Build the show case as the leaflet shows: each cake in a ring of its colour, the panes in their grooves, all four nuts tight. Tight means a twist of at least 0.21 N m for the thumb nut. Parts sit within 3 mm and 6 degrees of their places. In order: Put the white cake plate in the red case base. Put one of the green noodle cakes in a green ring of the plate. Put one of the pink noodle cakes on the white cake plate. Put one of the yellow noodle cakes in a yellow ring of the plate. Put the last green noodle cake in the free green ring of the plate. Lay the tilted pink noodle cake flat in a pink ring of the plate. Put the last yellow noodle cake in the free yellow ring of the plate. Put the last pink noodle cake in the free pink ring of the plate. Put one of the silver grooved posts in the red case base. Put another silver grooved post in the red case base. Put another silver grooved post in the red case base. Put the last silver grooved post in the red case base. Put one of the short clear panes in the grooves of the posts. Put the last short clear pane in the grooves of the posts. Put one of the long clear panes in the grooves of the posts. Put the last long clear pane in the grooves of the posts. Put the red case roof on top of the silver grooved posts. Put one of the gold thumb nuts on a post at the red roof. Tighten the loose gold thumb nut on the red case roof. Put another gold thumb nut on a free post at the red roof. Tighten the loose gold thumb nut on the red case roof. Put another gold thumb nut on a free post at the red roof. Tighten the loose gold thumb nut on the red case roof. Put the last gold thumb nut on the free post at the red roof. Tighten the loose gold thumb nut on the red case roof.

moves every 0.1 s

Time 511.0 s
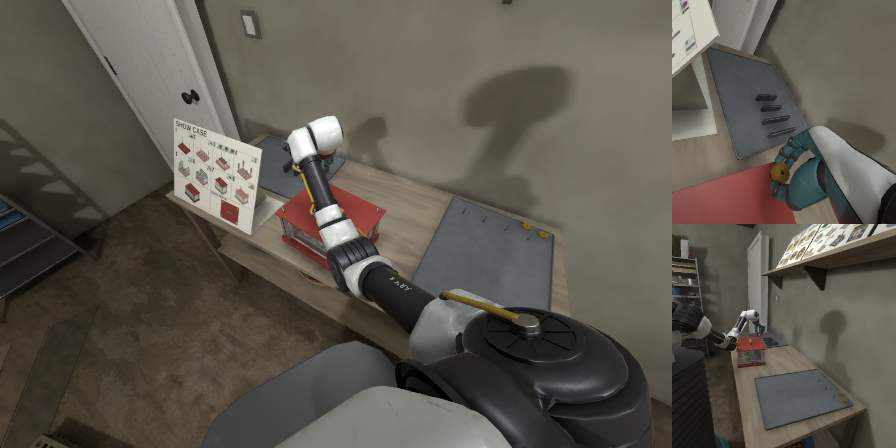C549 R483618407500600500482500598021t515527624i524563626m506564625r490543558l478541552e507606315

hold
hold
R500495498
R501492498
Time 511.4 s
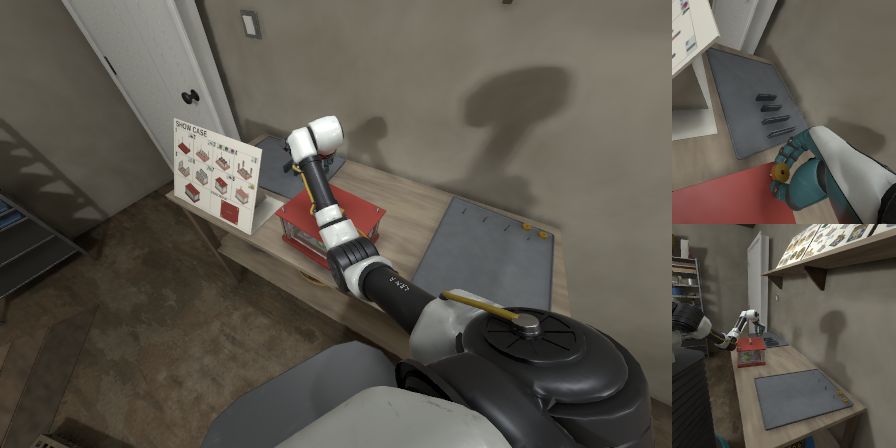C549 R483618406500600500482500598021t515528624i524564626m506564625r490543558l478541552e507606315

hold
R500495499
hold
hold
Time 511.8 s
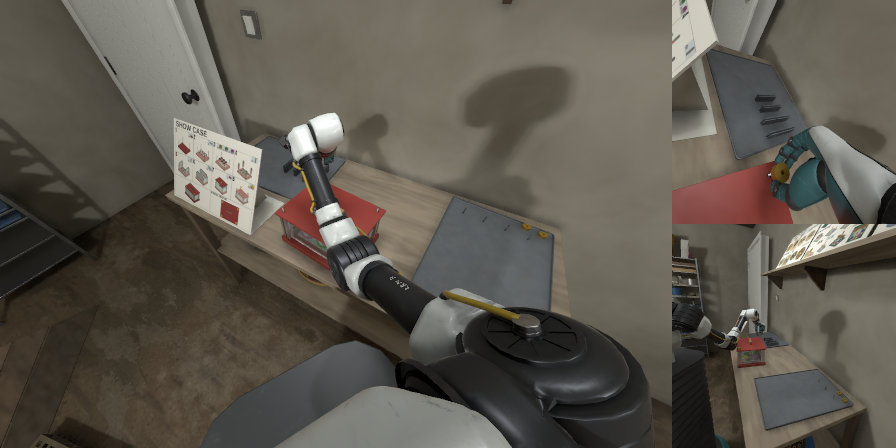C549 R484616406500600500482500598021t515528624i524564626m506564625r490543558l478541552e507606315

hold
R499499498501500501500
R498500499
R498502499
R498503499
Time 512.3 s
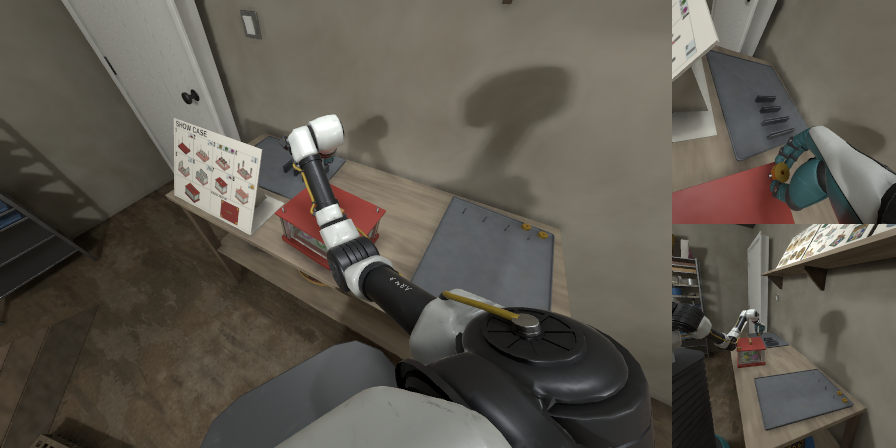C549 R483617407499600501482499598021t515528624i524564626m506564625r490543558l478541552e507606315

R499504498
R500504499
R500504499
R499505499
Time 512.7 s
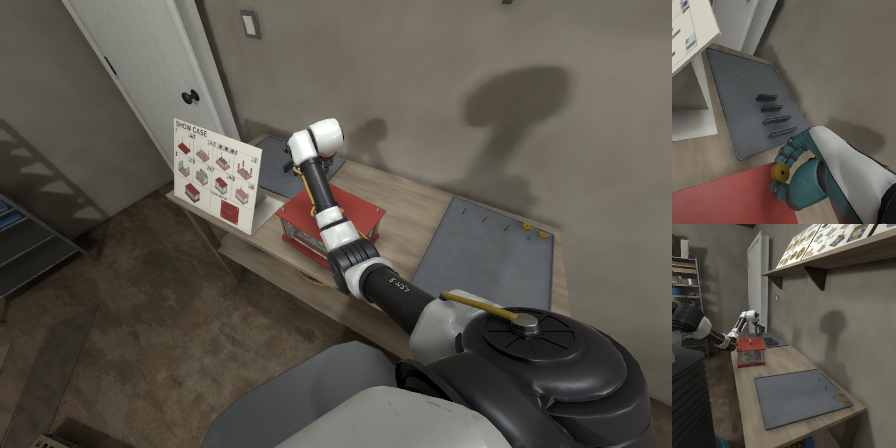C549 R483619407499600501482499598021t515528624i524564626m506564625r490543558l478541552e507607314

R499503498
R500503498
R500503498
R500503498
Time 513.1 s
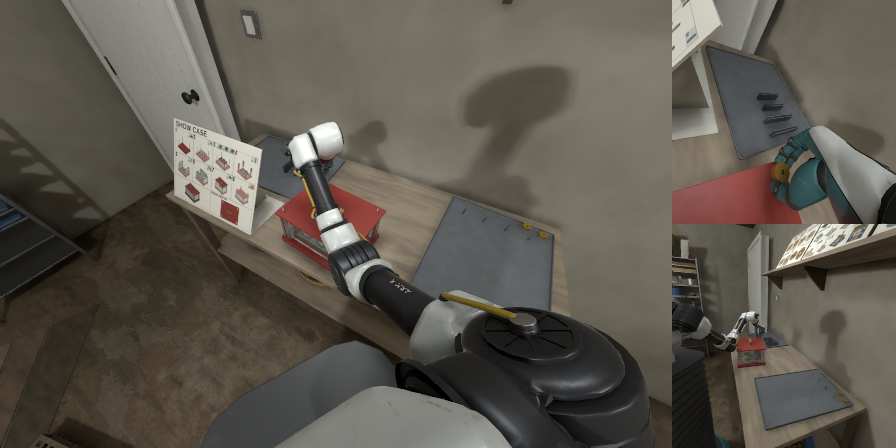C549 R483622407499600501482499598021t515528624i524564626m506565625r490543558l478541552e508608313

R500501498
R500501498
R500498499
hold
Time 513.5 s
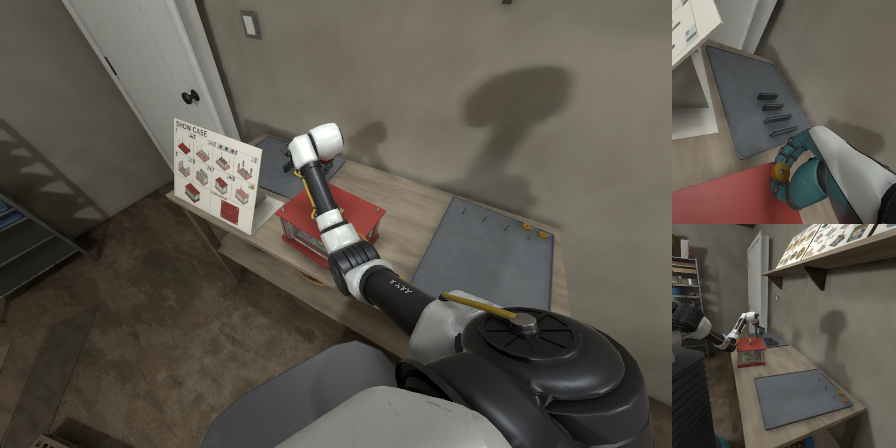C549 R483622407499600501482499598021t515528624i524564626m506565625r490543558l478541552e508608314

hold
R500498498
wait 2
R500498498500506499500t500507498i499493498m500496499
R500498498500513499500t501511497i499492497m500494498r500500499l501500499
R500498498500522499500i499491497
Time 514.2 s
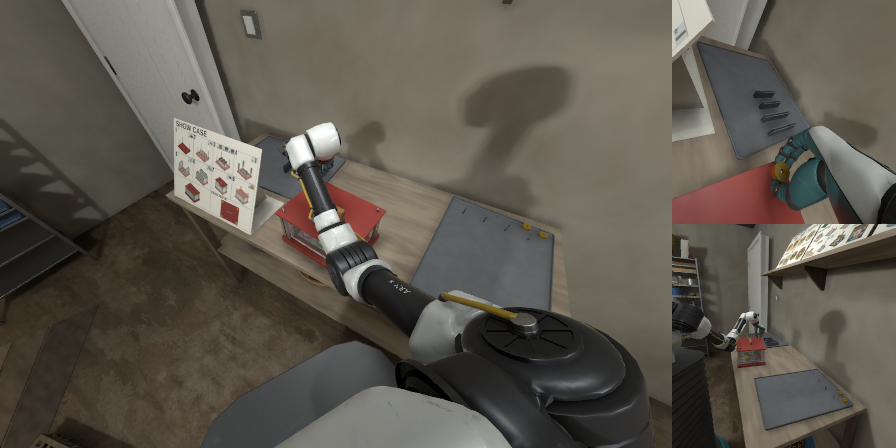C549 R483622407500600500491500600021t515529624i524564626m506565625r490542557l478541552e506607313

R500499498500529500500t501511497
R500498498500533500500r500501499
R500498498500535500500
R500499499500535499500
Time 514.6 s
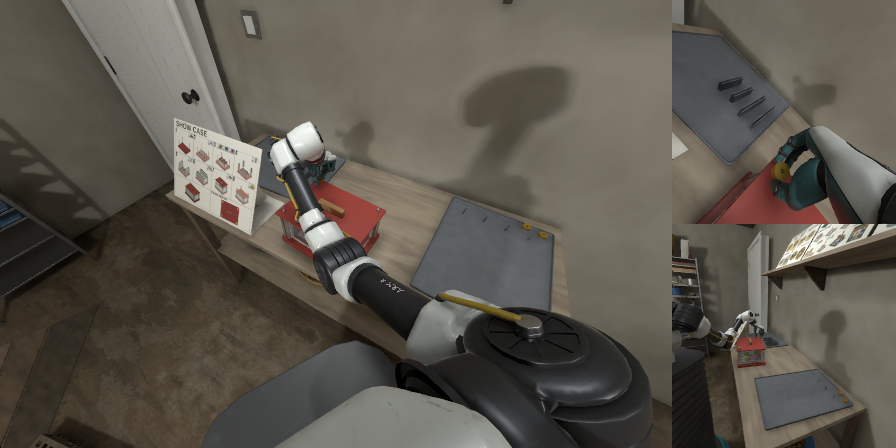C549 R483622407500600500535500594020t515529624i525564625m506565625r490543556l479541552e499603313

R501498498500532499500t501508498i498494499m500495499
R501498498500519500500t500503500i500498500m500499500
R501498498500504500500t500499500i500501500m500502500
R500498498500484500500t500497500i500503500m500504500
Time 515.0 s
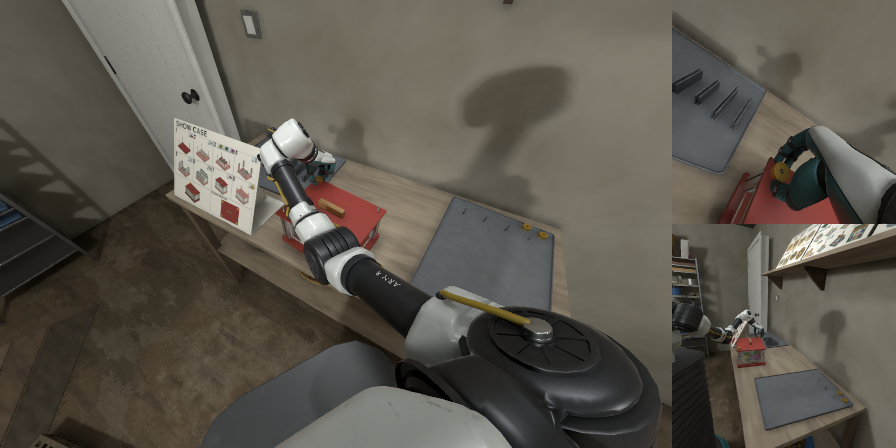C549 R484622407500600500560500580022t515528625i525564626m507565625r490543556l479541551e496598315

R500499498500468500500t500495500i500507500m500506500r500499501
R500498499500460500500t499487500i500514499m500512500r500500503l500499504
R499498499500458500500t500490500i499512499m500509500r500498505l500499503
R499498499501459500500t500494500i499506500r500499503
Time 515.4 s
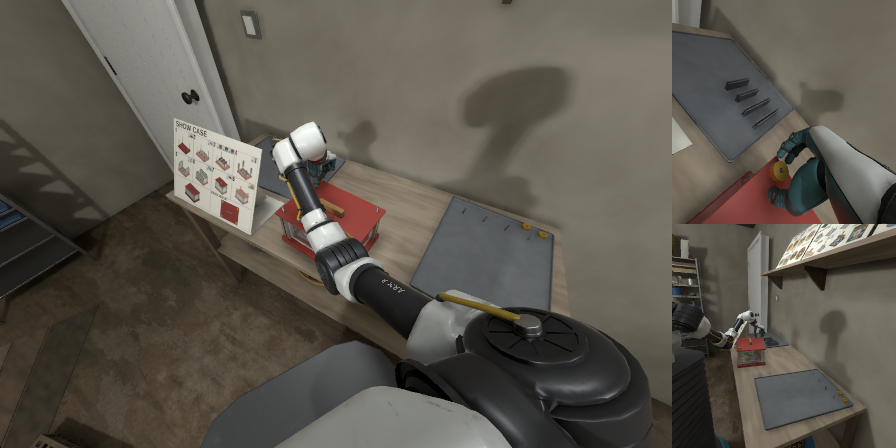C549 R483622407501600500514500599044t515517624i525577625m507576625r490542559l478540554e502606313

R499498499501462501500t500497500i499502500m500503500r500499502l501498503
R498497503500475501500m500503500r500498504l501498503
R498497506i500501500m500502500
R497497505r500499503l500500502
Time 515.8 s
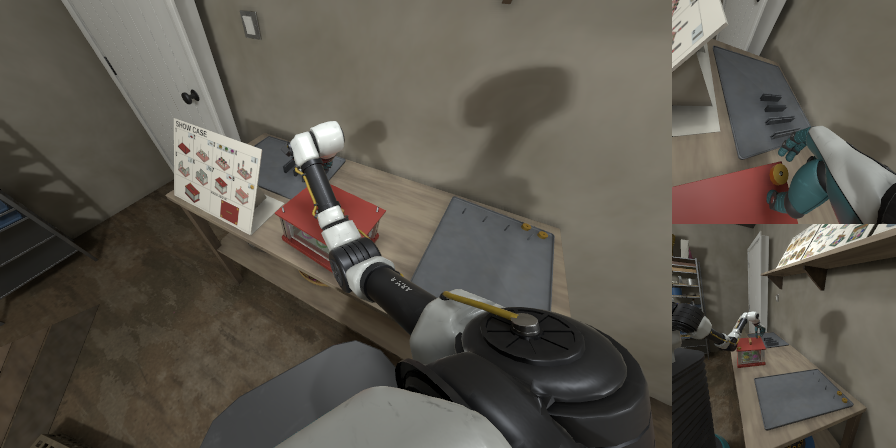C549 R483622408500600500477500597049t515515624i524579625m507579625r490540563l479539557e508606315

R498498501r500500502
Rl500500501
Rl500500501
hold
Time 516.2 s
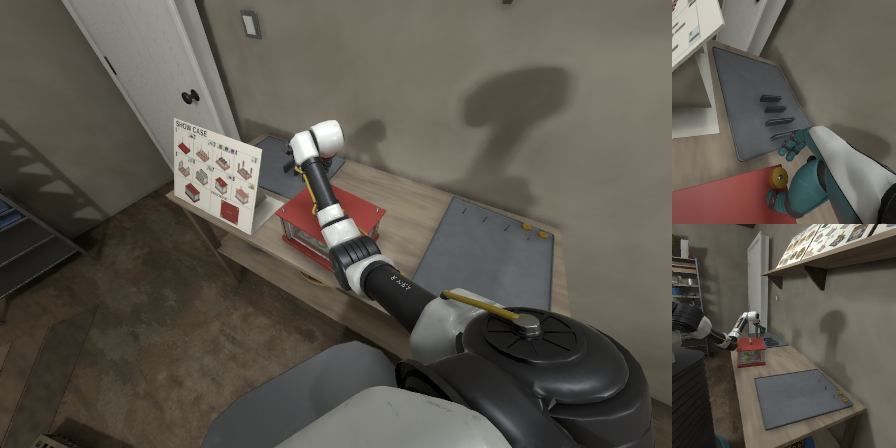C549 R483622409500600500477500597050t515515624i524579625m507579625r490540566l479538559e508606315

R496499501
R488499506
R485499510
R488499512
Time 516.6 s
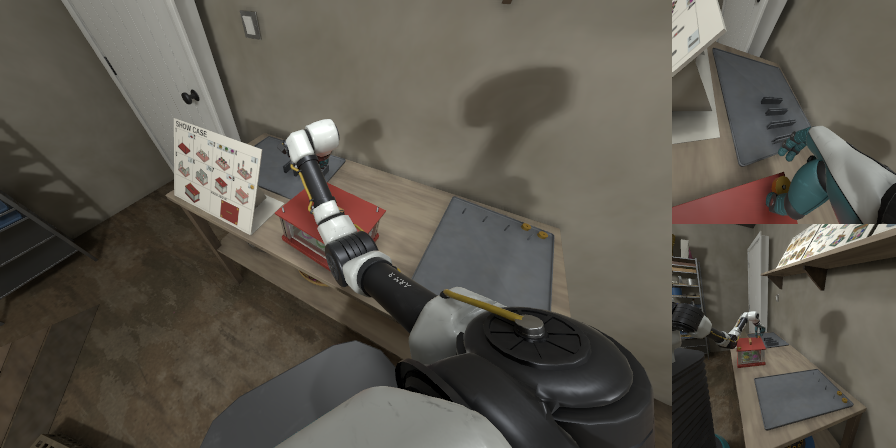C549 R479622411500600500477500597054t514510625i524579625m507579625r490540566l478539559e505603317

R494499513501500500500
R499498514t500507500
R505498513t498509500
R510498511t496510499
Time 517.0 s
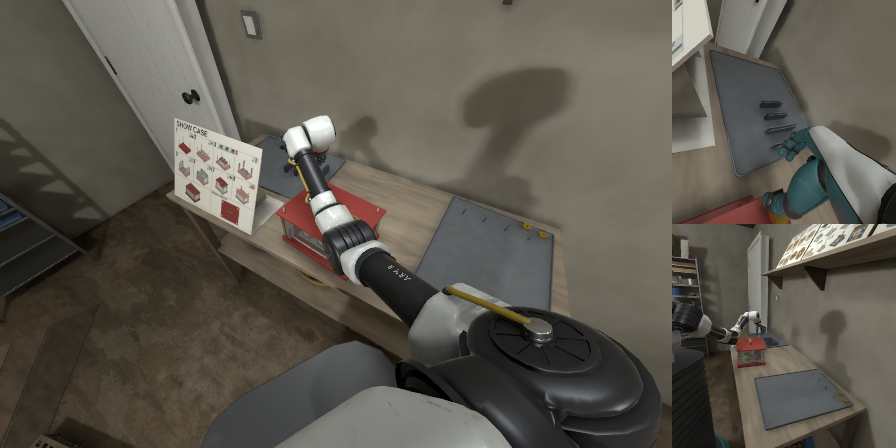C549 R478622417500600500477500597052t520512625i524579625m507579625r490540566l478539559e505598320

R514498506t494507499
R517498501t491505499
R516499495t490499500
R513500490t491495500
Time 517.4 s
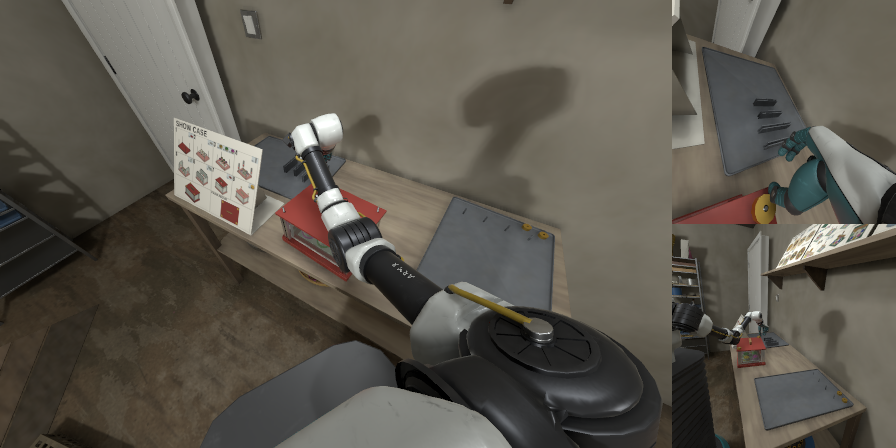C549 R483622418500600500478500598040t515524623i524579625m507579625r490540566l478539559e508598321

R507500486t494491501
R501499484t498491501
R495498485t501492501
R491498488t503494500
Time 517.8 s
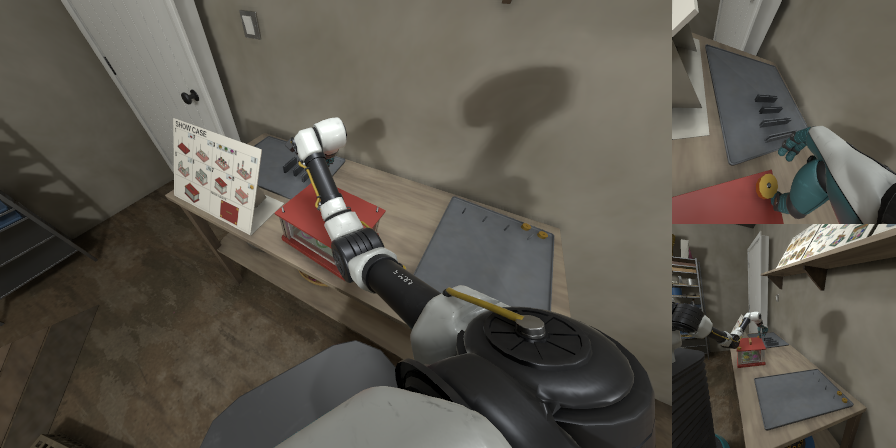C549 R484622413500600500477500597050t508514624i524579625m507579625r490540566l478539559e509603318

R488498493t505497500
R486498498t507500500
R486498502t507503500
R488497507t508506500
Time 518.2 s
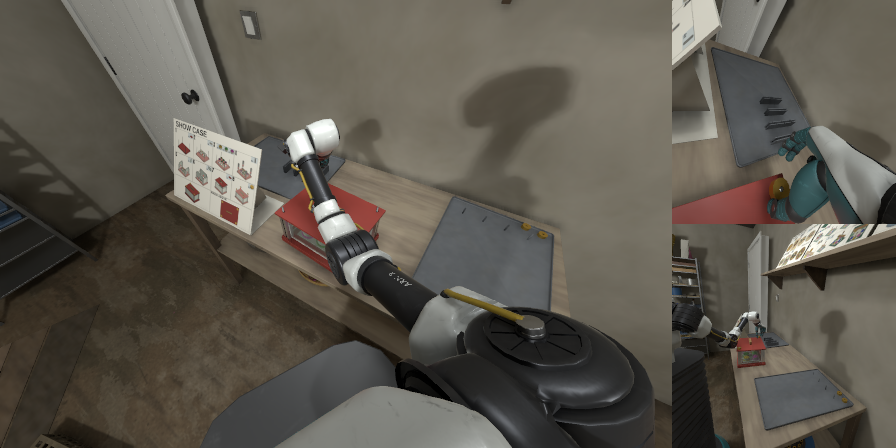C549 R479622412500600500477500597058t512506624i524579625m507579625r490540566l478539559e505603317

R493497511t507509500
R498497513t504511500
R504498512t500511500
R509498510t498507500
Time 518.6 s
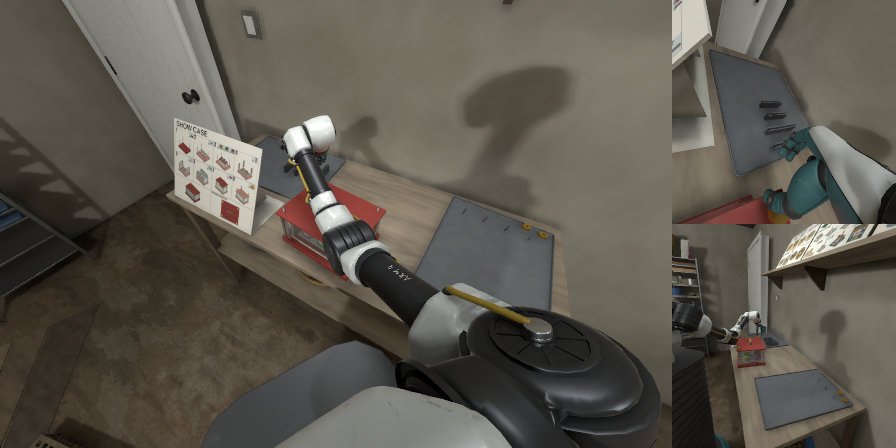C549 R478622417500600500477500597050t521514624i524579625m507579625r490540566l478539559e505598320

R513497506t495504500
R515498501t493501500
R515499495t491497501
R513500490t491493501
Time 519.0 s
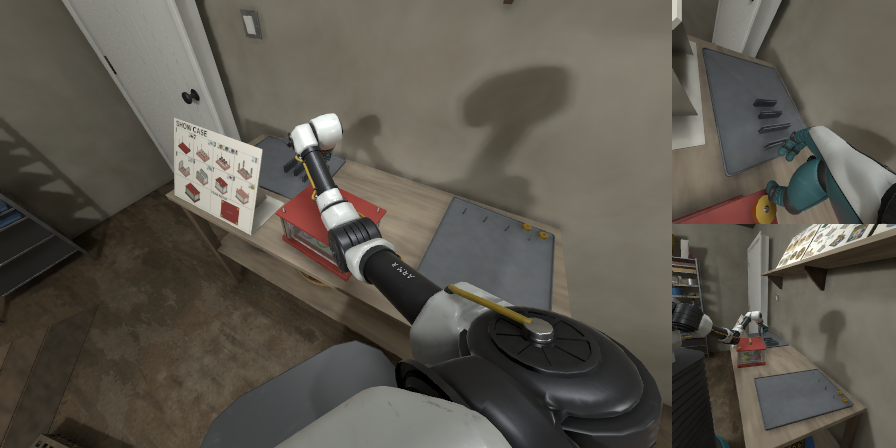C549 R483622418500600501478499597039t519525623i524579625m507579625r490540566l478539559e508598321

R508500486t492489501
R502501483t495487501
R496500484t499486501
R491499487t502490500
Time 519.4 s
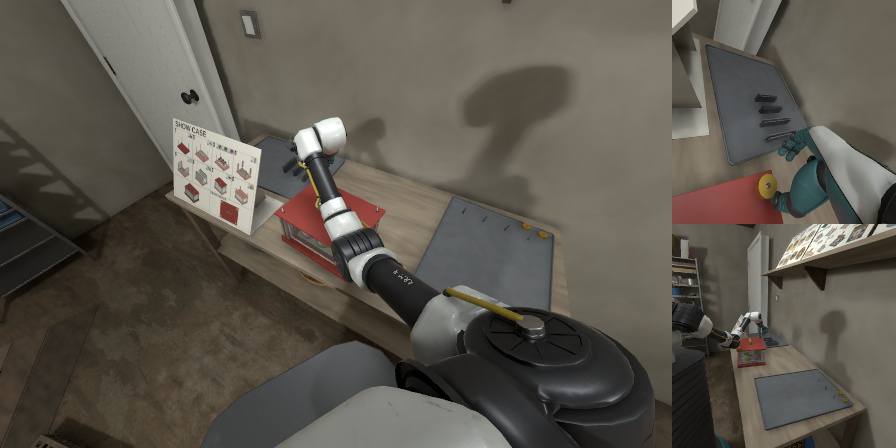C549 R484622413500600500477500597050t509514624i524579625m507579625r490540566l478539559e509603318

R488498492t504494500
R487498497t505498500
R487498502t505502500
R489498507t504504500
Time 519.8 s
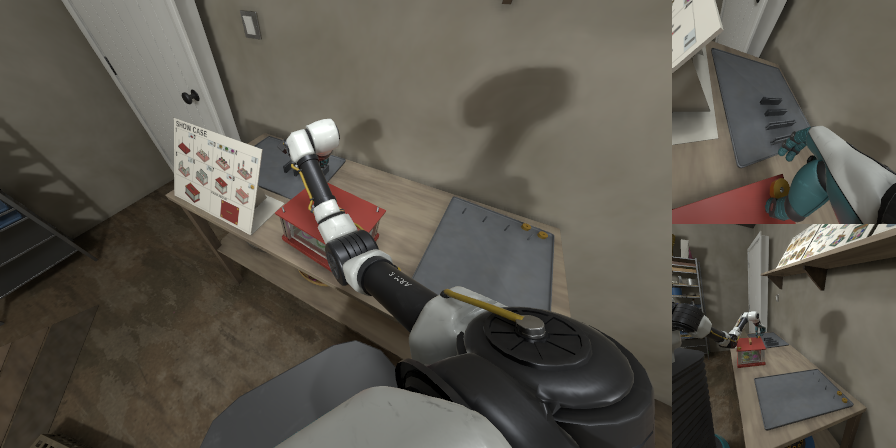C549 R479622412500600500477500597058t513506624i524579625m507579625r490540566l478539559e506603317

R494498510t504507500
R499497512t502509500
R504497513t500511500
R510497511t497511499
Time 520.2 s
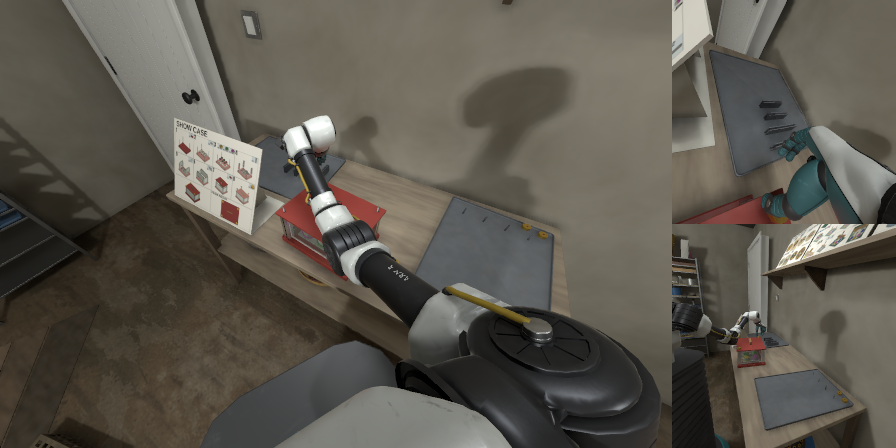C549 R478622417500600500477500597054t521510624i524579625m507579625r490540566l478539559e505598320

R514498506t494509499
R516498502t491506499
R516499496t490501500
R514499490t491496501
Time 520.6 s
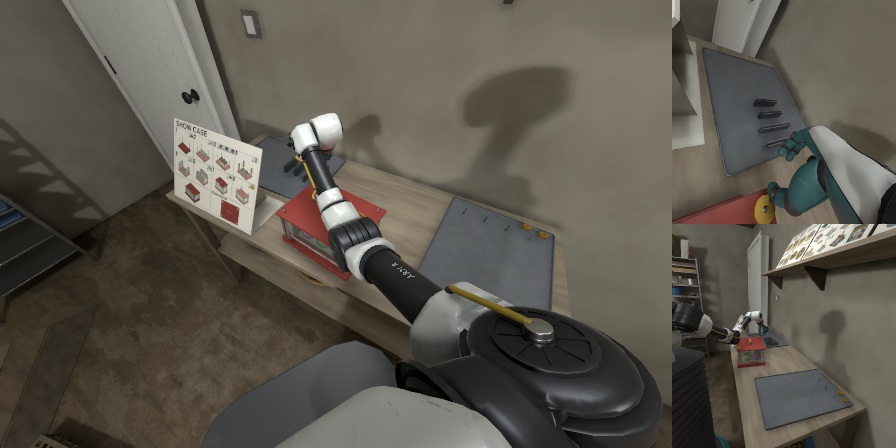C549 R482622419500600500478500598041t519523623i524579625m507579625r490540566l478539559e508598321

R508499485t493493501
R501499483t496491501
R495498485t499492501
R490499488t502493501
